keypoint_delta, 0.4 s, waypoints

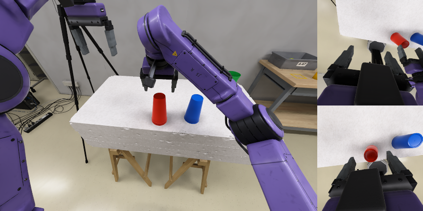R 4 244 381, 3 94 34, 100 0 -8, 94. L -204 122 419, 0 100 0, 99 0 -12, 94. Camera 1479, 0 67 75, 100 0 0

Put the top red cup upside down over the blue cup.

R523526499465496450449496555 L500500500
